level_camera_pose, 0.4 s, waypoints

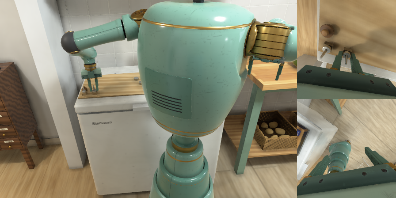R 518 474 952, 0 100 0, 81 0 -58, 110. L -347 632 1157, 3 99 -17, 99 0 17, 26. Base. Camera 673, -2 52 85, 100 4 0
R629618488500600500581500442110 L413658539503599483599500517026 B500500500

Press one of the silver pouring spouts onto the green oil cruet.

R630618488 L413657539503599483599500517000
